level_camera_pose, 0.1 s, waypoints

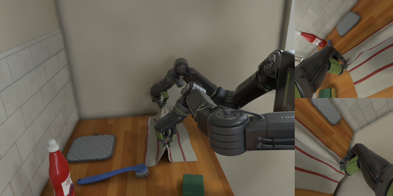R 21 499 1088, -1 98 20, -100 -1 -2, 0, tips 11 28 124, 19 38 121, 6 45 63, -10 43 56, -22 42 51. L 35 520 788, 1 100 -7, 100 -1 1, 0, tips 15 -39 123, 17 -52 124, 7 -45 63, -10 -43 56, -22 -42 51. Camera 1495, -3 39 92, 100 7 0
R505625522499598520400499498000t500500500i500500500m500500500r500500500l500500500 L509630447501600493600499501000t500500500i500500500m500500500r500500500l500500500

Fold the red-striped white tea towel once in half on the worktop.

R505625522498598520400498498000t505511497i501495498 L513638448506600493600494501000t503476488i505523488m500500501
